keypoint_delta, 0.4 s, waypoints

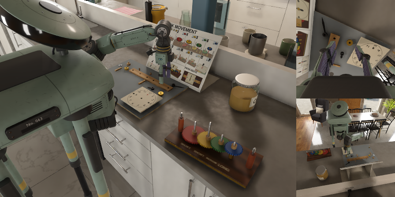R 51 607 980, 1 100 -1, -41 0 -91, 56. Base. Camera 719, -3 60 80, 100 5 0

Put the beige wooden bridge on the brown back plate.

R433537627520499487476500516 B500500500
